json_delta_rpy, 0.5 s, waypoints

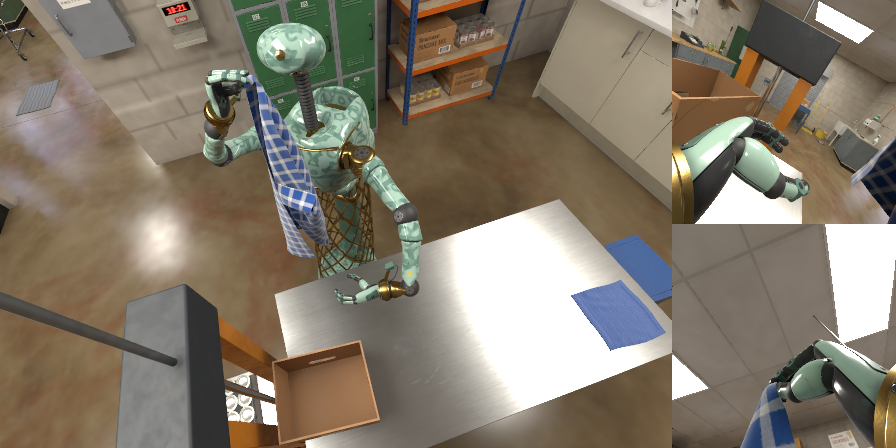R 312 67 784, -26 91 31, 38 -20 90, 0, tips 11 33 105, 18 41 105, 4 37 105. L 409 272 184, -17 -95 -24, -98 18 0, 50, tips 12 -8 104, 18 -71 105, 4 -70 105. Camera 722 527 1122, -44 -34 -83, -46 88 -11

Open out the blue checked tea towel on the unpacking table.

{"right": {"position": {"x": -1.8, "y": 1.0, "z": 0.4}, "rotation": {"roll": 0.0, "pitch": 0.0, "yaw": 0.2}, "thumb": {"thumb_x": 4.4, "thumb_y": 25.0, "thumb_z": -11.0}, "index": {"index_x": -2.4, "index_y": -15.3, "index_z": -7.8}, "middle": {"middle_x": 0.8, "middle_y": -6.4, "middle_z": -3.9}}, "left": {"position": {"x": 0.2, "y": 0.1, "z": -0.6}, "rotation": {"roll": 0.0, "pitch": 0.1, "yaw": -0.1}, "grip": 0.63, "thumb": {"thumb_x": 0.1, "thumb_y": 0.2, "thumb_z": 0.2}, "index": {"index_x": -0.8, "index_y": -0.8, "index_z": 0.1}, "middle": {"middle_x": -0.3, "middle_y": 0.5, "middle_z": 0.1}}}
